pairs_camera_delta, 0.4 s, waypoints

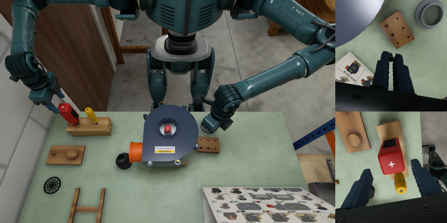R -420 -33 733, 1 50 87, -3 -87 50, 60. L 170 66 714, 1 50 87, 77 -56 31, 8. Base. Camera 1635, -1 -50 -87

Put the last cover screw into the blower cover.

R: position x=+0 y=+0 z=+0 | L: position x=-69 y=-42 z=-46 rotation rx=-0.1 ry=-0.1 rz=+0.1 grip=-8 | base forward=+0 left=+0 turn_left=+0.0
